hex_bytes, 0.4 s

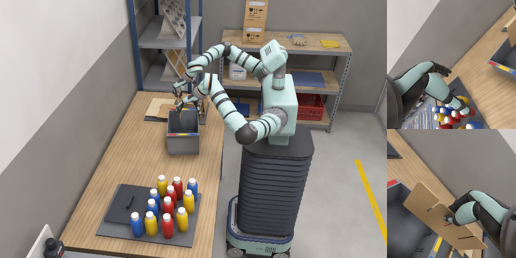R -96 1010 1672, 1 100 -5, -100 1 2, 0, tips 12 34 104, 18 44 106, 3 45 105. L -30 884 1317, 0 100 0, 99 0 -13, 81, tips 13 10 103, 18 -89 104, 3 -90 105. Base. Camera 1307, -1 60 80, 100 1 0

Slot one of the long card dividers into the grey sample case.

B778408B380082979EFFF8008008008008008008008008007F3800803800800800000800800800800800800800800800800800800
